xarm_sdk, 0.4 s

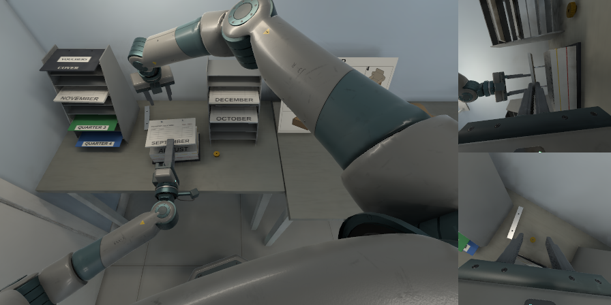R 817 34 142, 37 2 -93, 6 -100 1, 61. L 612 35 109, 97 -23 0, 0 0 -100, 6. Base. Camera 124 -21 714, 53 -18 -83, -31 -95 0
right.set_servo_cartesian([817.3, 34.3, 142.1, 179.7, -22.0, 3.8])
right.set_gripper_position(404)
left.set_servo_cartesian([611.7, 35.2, 109.5, -90.1, -0.1, -103.2])
left.set_gripper_position(38)
base.move(0.0, 0.0, 0.0)

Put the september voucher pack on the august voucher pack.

right.set_servo_cartesian([817.1, 34.0, 142.4, 179.7, -22.0, 3.8])
left.set_servo_cartesian([611.5, 35.2, 105.1, -90.0, 0.0, -103.2])
left.set_gripper_position(0)
base.move(-0.1, -0.1, 0.0)
